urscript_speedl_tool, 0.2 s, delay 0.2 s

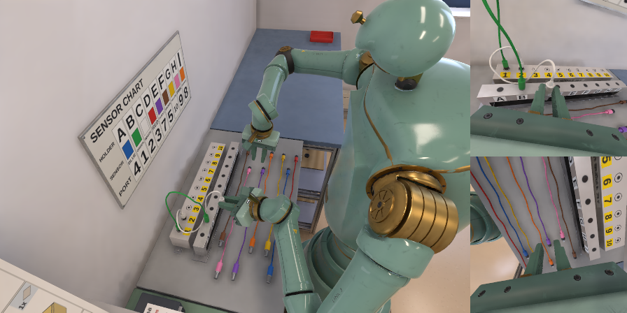R 48 697 667, -5 100 5, -94 -7 33, 21. L -66 721 502, -77 43 47, 52 0 85, 14. Base. Camera 836, -3 72 70, 100 5 0

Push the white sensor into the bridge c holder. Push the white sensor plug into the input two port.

speedl(in_tool([-0.101, -0.093, 0.046, 0.03, -0.48, -0.10]), a=5) # right
rq_move(205) # right
speedl(in_tool([0.009, -0.006, 0.022, 0.03, 0.00, -0.01]), a=5) # left
rq_move(254) # left
set_base([0.000, 0.000, 0.00])
